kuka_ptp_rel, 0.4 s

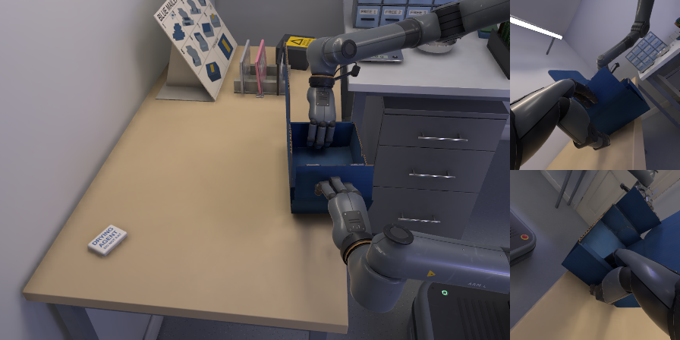R joints 44 37 -44 82 82 -72 -64, 593 -108 20, 11 -7 -99, -13 99 -8, 4, tips 16 45 121, 25 65 123, 6 65 123, -14 65 120. L joints 8 29 8 89 109 -76 -83, 548 217 77, 31 -67 -67, -17 66 -73, 67, tips 17 -5 124, 27 -88 125, 6 -89 124, -16 -89 121. Torso joints 677. Base. Camera 586 866 699, 15 -76 -63, -99 -17 -3

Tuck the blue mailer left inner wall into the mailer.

R: GRIP(0.0)
L: PTP_REL {A1 1.20, A2 -6.55, A3 -0.75, A4 -0.33, A5 2.80, A6 1.30, A7 -2.89}
L: GRIP(67.4)
